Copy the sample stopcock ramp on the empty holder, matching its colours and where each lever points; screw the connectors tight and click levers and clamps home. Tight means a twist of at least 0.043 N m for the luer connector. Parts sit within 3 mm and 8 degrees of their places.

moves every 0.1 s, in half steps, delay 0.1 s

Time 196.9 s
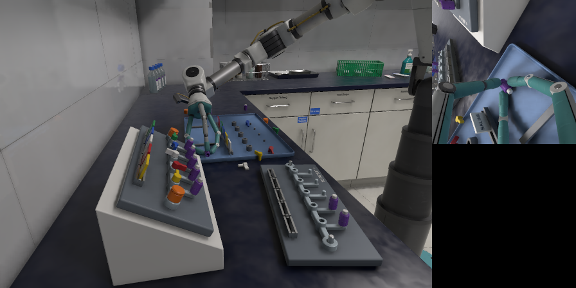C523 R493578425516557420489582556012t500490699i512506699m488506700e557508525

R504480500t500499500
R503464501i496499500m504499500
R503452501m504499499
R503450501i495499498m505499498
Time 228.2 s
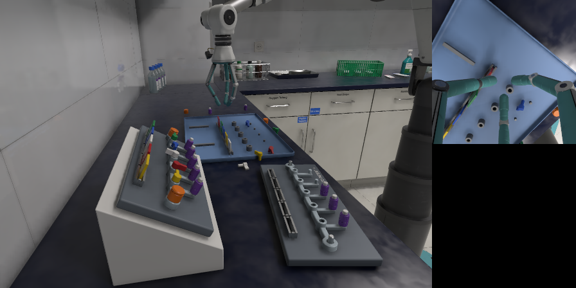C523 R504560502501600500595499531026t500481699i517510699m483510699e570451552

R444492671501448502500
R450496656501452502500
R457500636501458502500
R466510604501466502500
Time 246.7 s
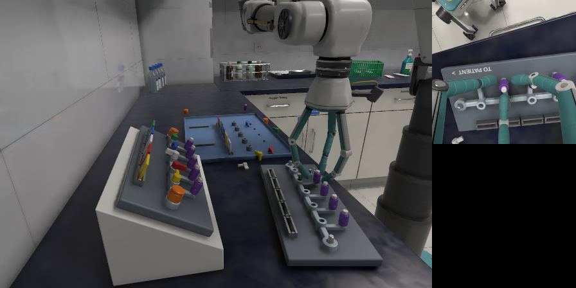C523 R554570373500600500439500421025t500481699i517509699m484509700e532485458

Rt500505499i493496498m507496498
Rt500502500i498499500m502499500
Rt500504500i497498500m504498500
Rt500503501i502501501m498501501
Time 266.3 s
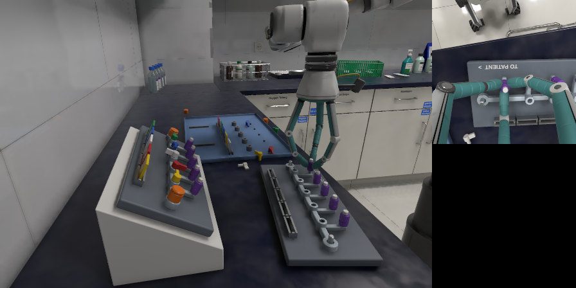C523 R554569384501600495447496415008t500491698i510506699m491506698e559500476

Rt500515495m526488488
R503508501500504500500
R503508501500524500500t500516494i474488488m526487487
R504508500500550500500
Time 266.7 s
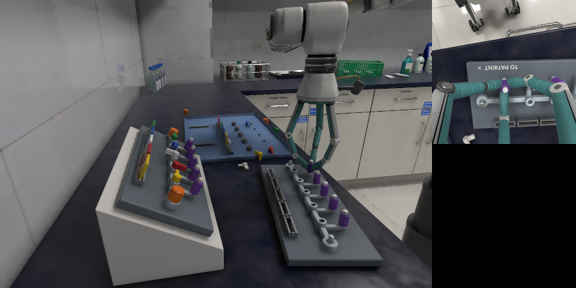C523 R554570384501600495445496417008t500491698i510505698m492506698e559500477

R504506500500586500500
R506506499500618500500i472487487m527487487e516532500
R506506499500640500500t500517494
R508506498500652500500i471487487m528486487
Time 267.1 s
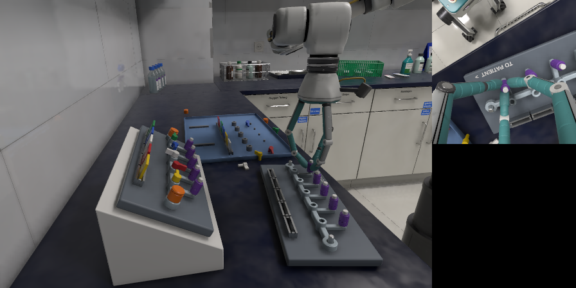C523 R554570384498600495411496455007t500491698i510505698m492506698e560503476

R507506496501656502500m527486487
R507506496501656502500i472488487e520546482
R504506495501656502500e522548478
R504506495500658500500t500515495i473488488m526487488e516536480
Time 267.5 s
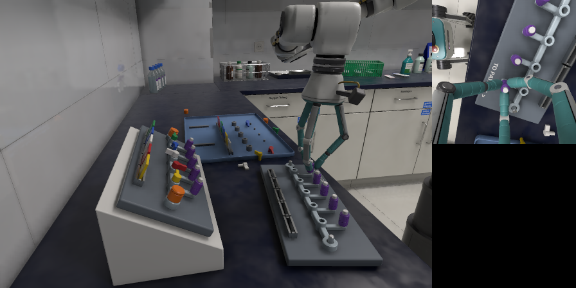C523 R554570384495600498406496534007t500491698i510506698m492506698e563509473

R504506495500658500500e501510481
R503506496500658500500e491492484
R503506496501656502500e488484486
R503506496501656502500t500514495i474489489m524487489e486478487
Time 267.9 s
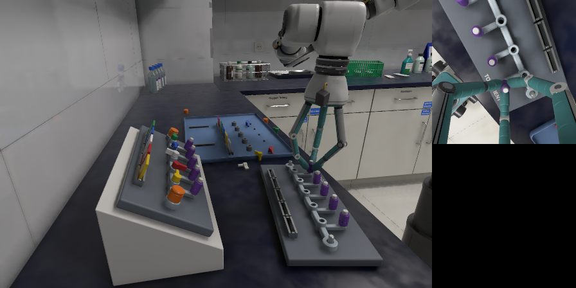C523 R554570384495600502462496592008t500491698i510506698m492506698e562510470

R501506497501656502500e489484488
R501506497500658500500i474490489e491486491
R499506498500658500500e497496495
R499506498500658500500e497496499
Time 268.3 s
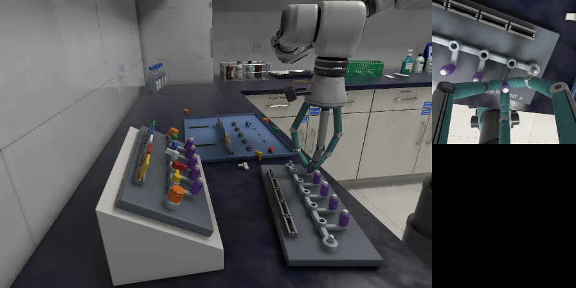C523 R554570383498600505542496591008t500491698i510506699m492506698e561507468

R500506500500658500500
R500506500500656500500e499500507
R500506500500656500500
R499506503500656500500
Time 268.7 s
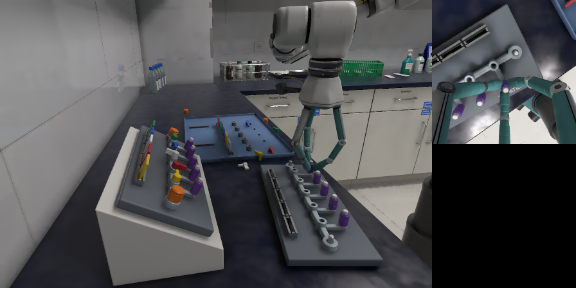C523 R553570383502600505595496530008t500491698i510506699m492506698e561508468

R501506502500658500500e515522515
R502506503500658500500e511510519
R502506503500658500500
R502506503500658500500
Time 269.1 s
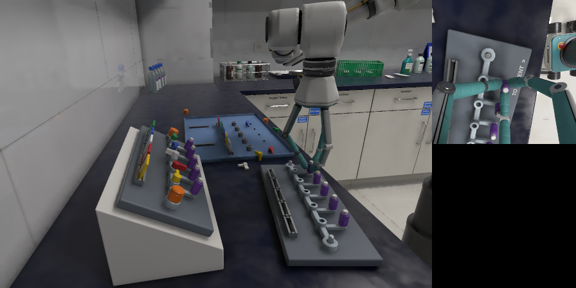C523 R553570384505600501587496450008t500491698i510506699m492506698e562510470

R504506503500658500500
R504506503500650500500
R504504503500610500500
R504504500500566500500
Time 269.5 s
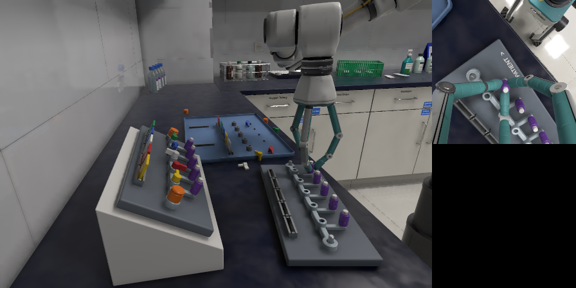C523 R553570384505600497527496404008t500491698i510506699m492506698e566515472

hold
hold
hold
hold
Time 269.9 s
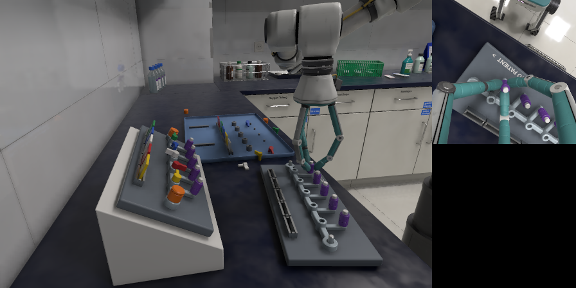C523 R553570384504600497514496401008t500491698i510506699m492506698e566516472

hold
Rt500507498i486495495m512494495
Rt500499500i500500501m500500501
Ri501500500m499500500
Rt500499500i501501500m499501500
Rt500498500i501501499m499501499
Rt500498500i502501500m498501500
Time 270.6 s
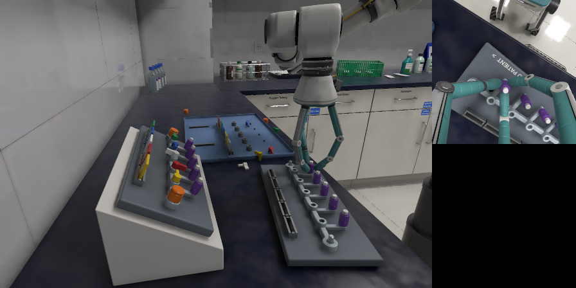C523 R553571384505600497514496401012t500489698i512507699m489507698e567516472

Rt500493500i505503500m495503500
R502498499t500493501m495503501
Rm495502501
Rt500498501
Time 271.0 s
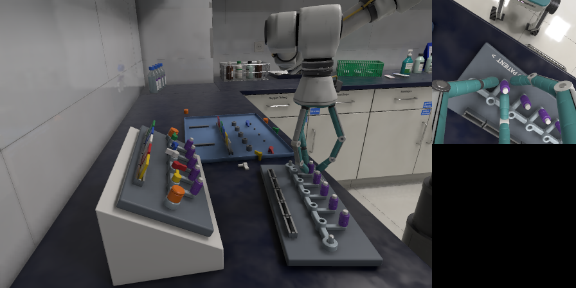C523 R554571384504600497514496401025t500482699i517510699m485510699e567516472

R503490498502498503500
R507476496507492508500t500499500
R509470495508478510500
R508476493507458508500
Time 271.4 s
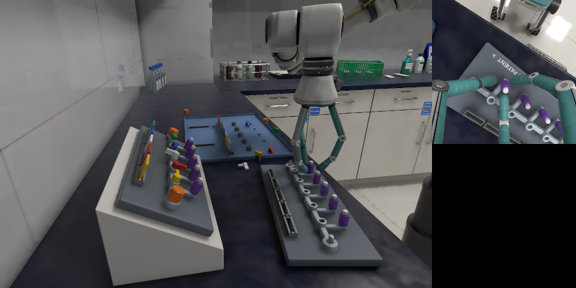C523 R554569384503600498516498401027t500480699i517510699m483510699e565515471

R505486497503430505500
R503494498501398502500
R502496499500374500500
R502498499500360500500
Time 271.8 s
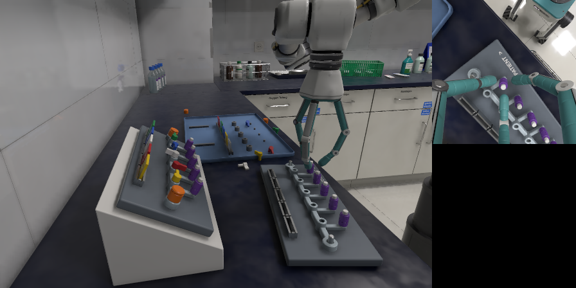C523 R554567384500600500552500415027t500480699i517510699m483510699e563510471

R502498499500354500500
R503498498502352499500
R502498499502352499500
R502496499502352499500
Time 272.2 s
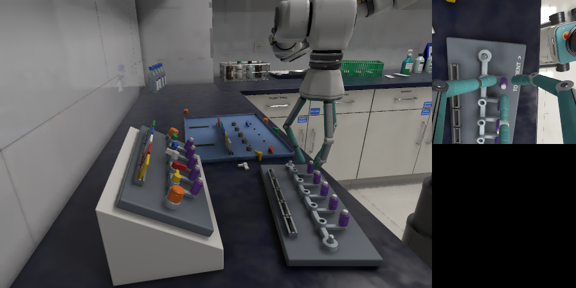C523 R554567384500600500597500475027t500480699i517510699m483510699e560505471

R502498499500350500500
R504498500500350500500
R503498498500350500500
R503498498500350500500
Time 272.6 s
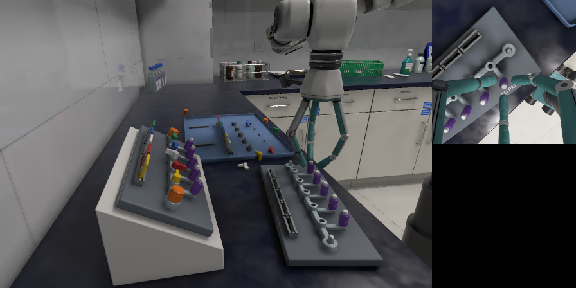C523 R554567384500600501586500552027t500480699i517510699m483510699e557499472

R502498499500350500500
R503498501502352499500
R503496501502352499500
R502498499502352499500
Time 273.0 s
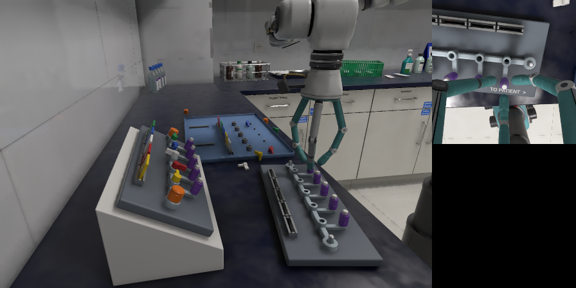C523 R554567384500600500523500597027t500480699i517510699m483510699e556495472

R502498499501350497500
R503498498501350497500
R502498499500350500500
R503498498500350500500
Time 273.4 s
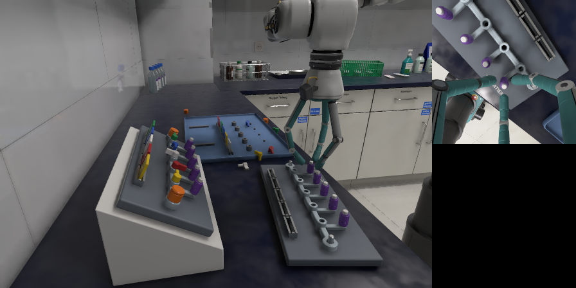C523 R554567384500600501447499585027t500480699i517510699m483510699e554491472

R502496499500350500500
R503498498502350499500
R502498499502352499500
R503498498502352499500
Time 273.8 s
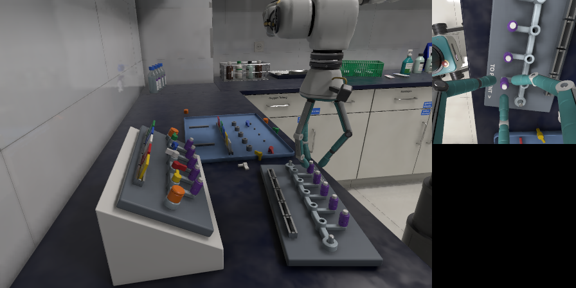C523 R554567384499600501402499521027t500480699i517510699m483510699e553487472

R503502498499362498500
R502510499499382498500
R502514499500416500500
R502512499500450500500
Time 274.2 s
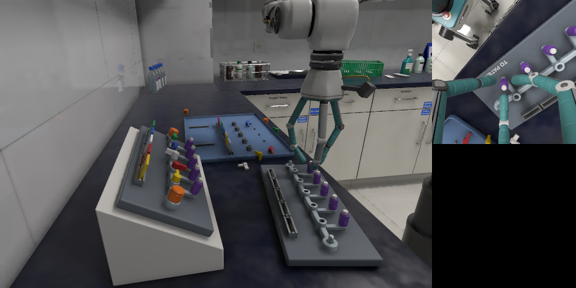C523 R554568384500600500412500453027t500480699i517510699m483510699e553485472

hold
hold
hold
hold
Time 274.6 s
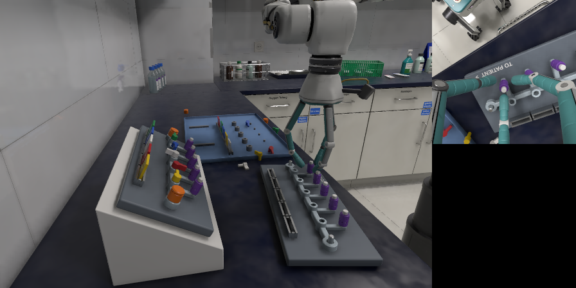C523 R554570384500600500420500440027t500480699i517510699m483510699e553485472

hold
Rt500505500i496498500m504497500
Rt500510500i491495500m509495500
Rt500501500i499499500m502499500
Rt500506498i492495497m509495497
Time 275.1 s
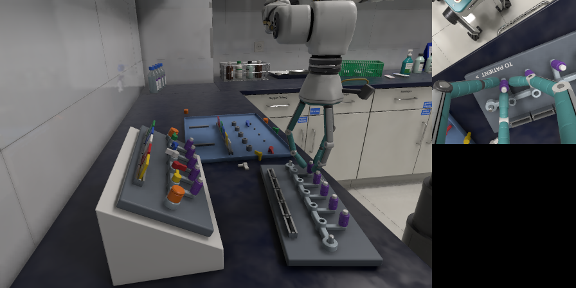C523 R554570384500600500420500440014t500487699i512507699m488507699e553485472

Rt500504500i497499500m503498500
Rt500503501i498499501
Rt500501500i497499500m504498499
Rt500507496i489494495m512493494
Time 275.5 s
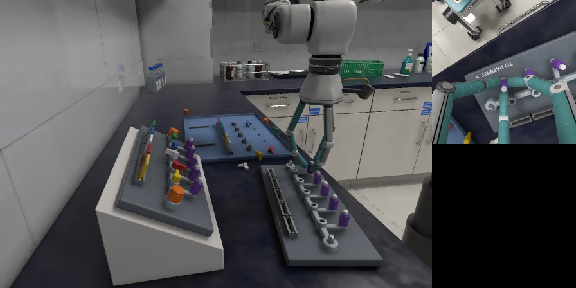C523 R554569384500600500420500440011t500488700i511506699m490506700e552485472

Rt500513494i482490491m519489491
Rt500511496i485492493m516491493
Rt500510496
Rm516491493
R503498498500512500500t500511496i485492493
R503498498500534500500i484491493m517491492
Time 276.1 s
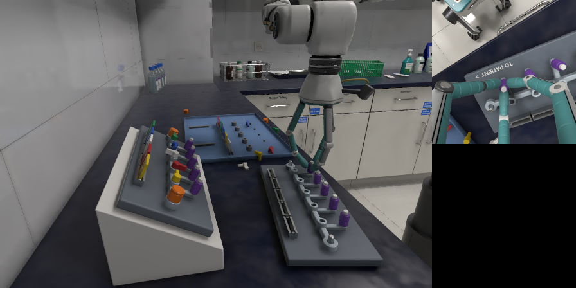C523 R554570384500600500420500440009t500489698i509505698m491505699e553485472

R503498498500568500500m517490492
R503498498500604500500m518490492
R503498498500632500500t500512496i483491493
R503498498500648500500i483491492
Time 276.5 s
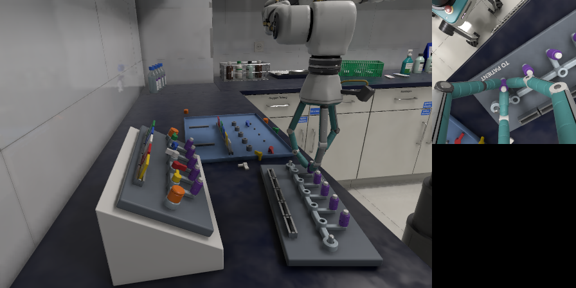C523 R554570384500600500404500473008t500489698i509505698m491505698e553487472

R503498498501654502500
R503498498501656502500
R503498498501656502500
R502498499498656501500
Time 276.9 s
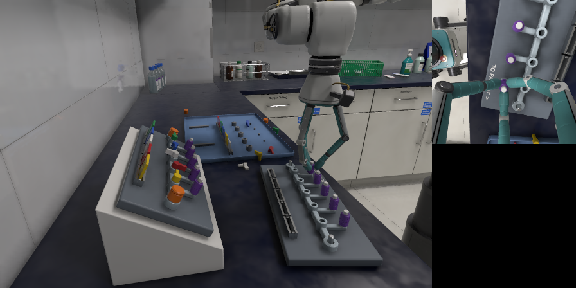C523 R554570384500600501414500551008t500489698i509505698m491506698e554491472

R502498499498656501500
R502498499498658501500
R502498499501658502500
R503498498501658502500
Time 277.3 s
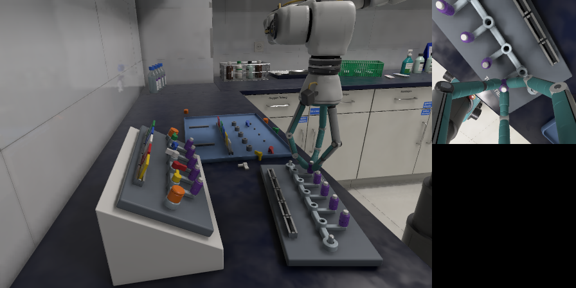C523 R554570384500600500479500598008t500489698i510505698m491506698e556495472

R503500498501656502500
R502498499501656502500i482491492m517488492
R502498499498656501500
R502498499498658501500
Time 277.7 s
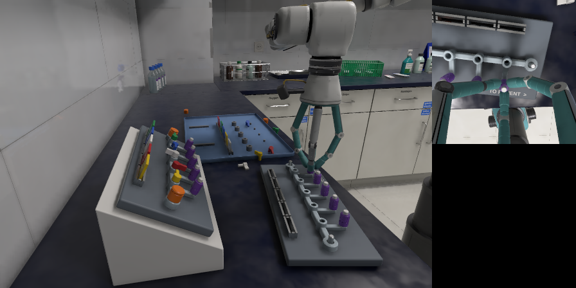C523 R554570384500600501558500581008t500489698i509505698m491505698e558500472

R504498500498646501500
R504498500501626502500
R502498499501606502500
R503498498500594500500
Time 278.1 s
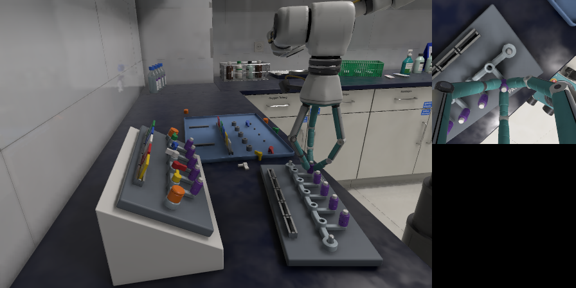C523 R554570384500600500598500519008t500489698i510504698m491505698e560505472

R502498499500588500500i481493492
R503498498500588500500
R502498499500586500500i479494492
R502498499501586502500
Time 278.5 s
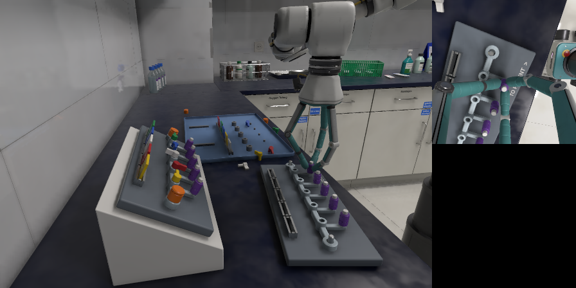C523 R554570384500600500596500472008t500489698i511503698m493507698e562508472

R503498501501586502500i478495492m514485492
R503498501500586500500
R502498499500586500500t500506498i484502495m506486495
R503498498500586500500t500508497i481501494m508484494
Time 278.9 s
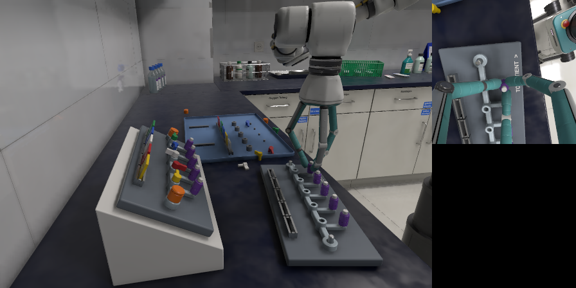C523 R554570384500600500574500432008t500489698i511502698m494508698e563511471

R503498498500586500500t500506498i485504496m506484495
R503498498500586500500t500508497i484504495m507482494
R501500497501588502500t500510497i484503495m509480493
R500500500501588502500t500513496i488494495m510480493
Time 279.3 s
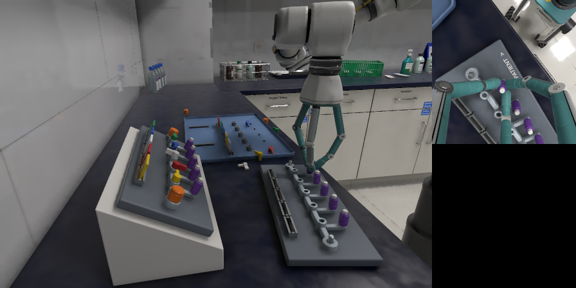C523 R554570384500600500536500407008t500487698i502509696m493507698e566515470

R501500502501574502500i494488496m507483494
Rt500511497i497491498m505484496
R504498503500524500500t500512496i494490496m508485494
Rt500513495i490488494m511487493
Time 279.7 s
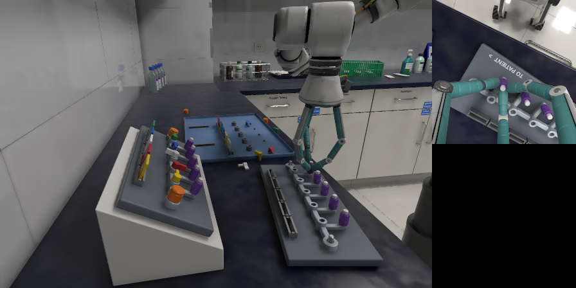C523 R554570384500600500500500400008t500487698i503509697m491502698e567517469

Rt500513495i488486493m514494494
Ri488483492m513503497
Rm513505498
Ri489482493m514506498
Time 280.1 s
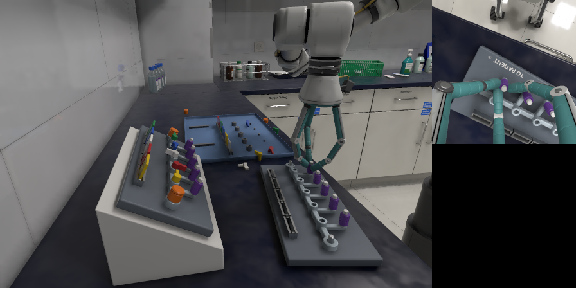C523 R554570384500600500498500400008t500489698i503510697m492494696e567518470

Ri490482493m515506497
Rt500506498i495491497m507502498
Rt500499500i499500500m500499500
Ri501500500m499500500
Rt500498500i501500500m499501500
Rt500498500i502500500m499502500
Rt500497500i503500500m498502500
Rt500495501i509500501m493510502
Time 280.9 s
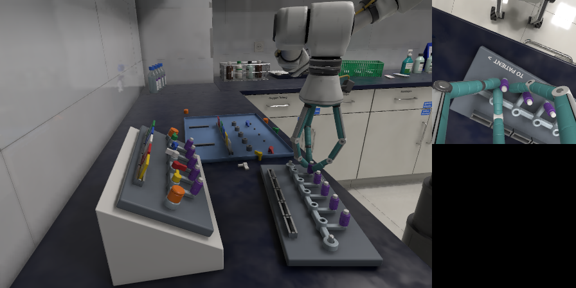C523 R554570384500600500498500400013t500486698i505512697m489495696e567518469

Ri510499502m491513502
Rt500496501i508499502m494512502
Ri504499501m499506501
R502492499500498500500i502499501
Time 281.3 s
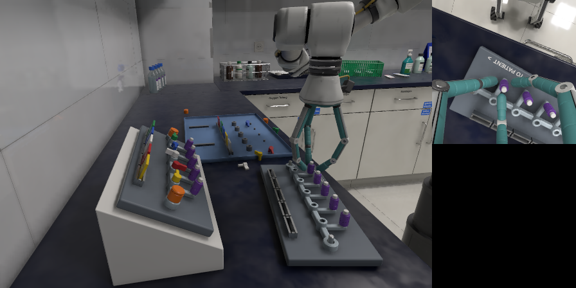C523 R554570384500600500498500400026t500481699i515511699m481509699e567518469

R502484499500492500500
R502480499500478500500i501500500
R503484498500460500500
R503490498500434500500
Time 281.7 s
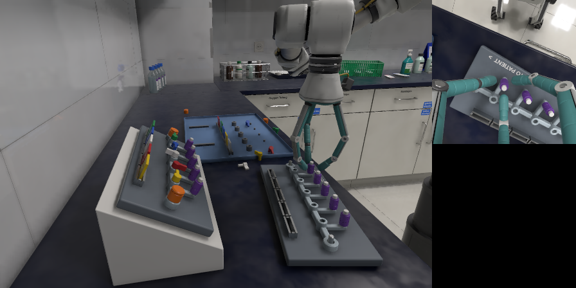C523 R554568384500600500504500400027t500480699i517510700m482510699e566516469

R503494498500404500500e476458514
R502496499500380500500e466438517
R502498499502366499500
R502498499502362499500
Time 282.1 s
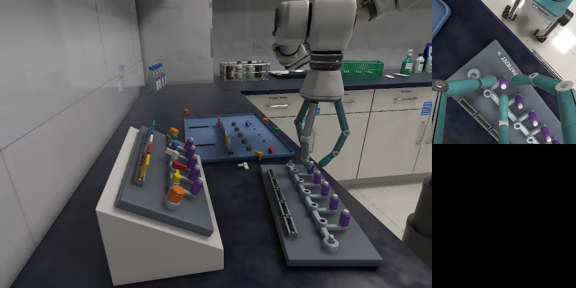C523 R554568384500600500551500414027t500480699i517510699m482510699e562509471

R502498499502360499500
R502498499500360500500
R503498501500358500500
R502498499500358500500
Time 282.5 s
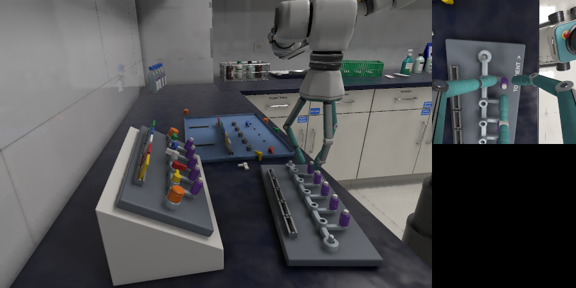C523 R554568384500600501596500472027t500480699i517510699m482510699e559503472

R503498498500358500500
R503502498500368500500
R503510498502388499500
R503514501502418499500
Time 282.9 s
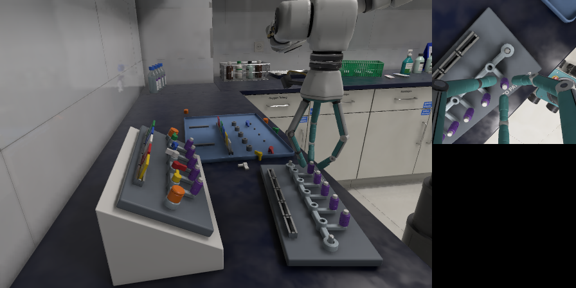C523 R554568384500600500590500543027t500480699i517510699m482510699e557499472

R502512499500450500500
hold
hold
R503498501500498500500
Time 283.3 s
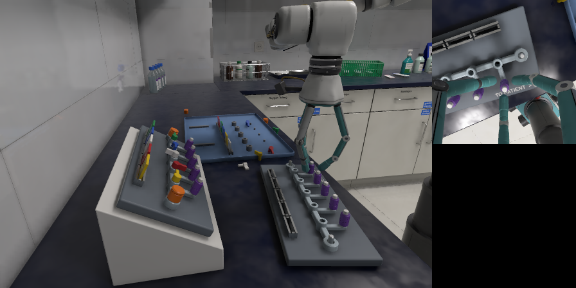C523 R554570384500600500574500567027t500480699i517510699m482510699e557498472

hold
hold
Rt500504500i496497500m504498500
R503498498t500510500i491494500m509495500
Rt500501500i499499500m501500500
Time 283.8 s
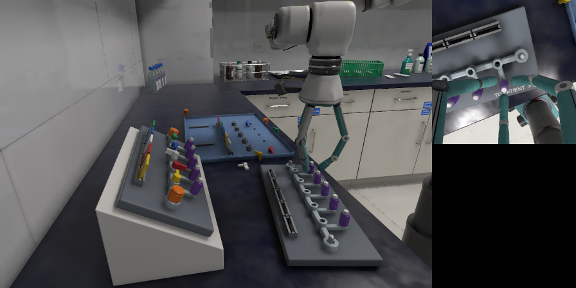C523 R554570384500600500574500567018t500485699i513508699m486508699e557498473

Rt500505499i493496498m507496498
Rt500511496i486492494m514492495
Rt500518494i478488491m521488492
Rt500513496i484491494m516491494
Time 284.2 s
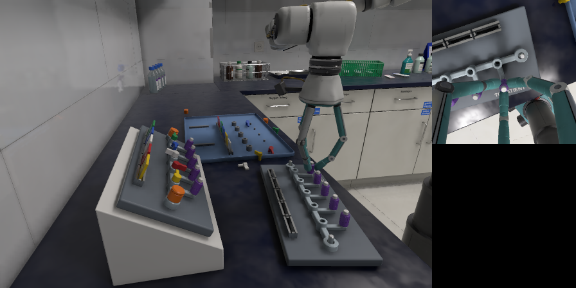C523 R554570384500600500574500567009t500489698i509505698m491505698e557498472

Rt500512496i484491493
Rm516491493
Ri483490493
R502500499500510500500t500513496m517490493
R502500499500528500500
R502500499500554500500
R502500499500584500500
